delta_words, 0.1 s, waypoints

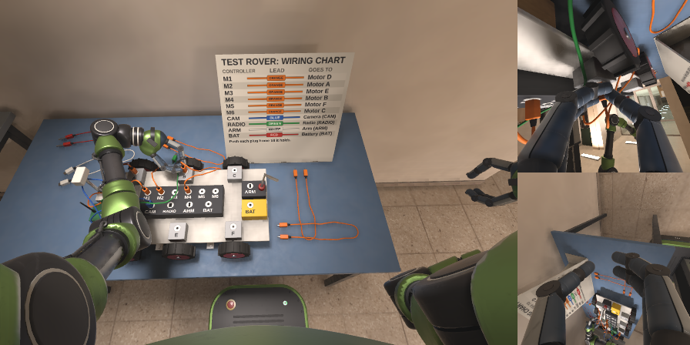R 547 562 291, -20 89 40, 7 42 -90, 24, tips 0 -22 145, 12 20 147, -12 20 146. L -263 720 442, 67 65 -36, 64 -26 72, 0, tips 0 9 145, 12 3 142, -12 -12 146. Base. Head -1 60. Camera 1647, 0 87 50, 100 0 0

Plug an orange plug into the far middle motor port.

R right 1 away 1 tipaway 0 open 1t500500500i500500500m500500500 L right 2 up 2 near 1 tipleft 1 open 1t500498499i500500499m500503499 B500500500 E499500
